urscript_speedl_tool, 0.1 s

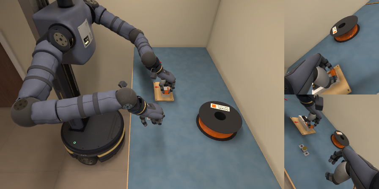R 42 606 462, 0 100 0, 92 0 38, 32, tips 15 23 124, 24 71 126, 7 70 126, -10 40 66, -21 39 59. L 140 663 719, 0 100 -1, -100 0 -1, 8, tips 15 -31 124, 15 -62 125, 7 -45 63, -10 -43 56, -22 -42 51. Base. Camera 729, 1 69 72, 100 -1 0

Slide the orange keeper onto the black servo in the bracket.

speedl(in_tool([0.000, 0.000, 0.000, 0.00, 0.00, 0.00]), a=5) # right
rq_move(169) # right
set_thumb([0.000, 0.000, 0.000]) # right
set_index([0.000, 0.000, 0.000]) # right
set_middle([0.000, 0.000, 0.000]) # right
set_ring([0.000, 0.000, 0.000]) # right
set_little([0.000, 0.000, 0.000]) # right
speedl(in_tool([-0.003, 0.002, 0.000, 0.00, 0.00, 0.00]), a=5) # left
rq_move(255) # left
set_thumb([0.000, 0.000, 0.000]) # left
set_index([0.000, 0.000, 0.000]) # left
set_middle([0.000, 0.000, 0.000]) # left
set_ring([0.000, 0.000, 0.000]) # left
set_little([0.000, 0.000, 0.000]) # left
set_base([0.000, 0.000, 0.00])
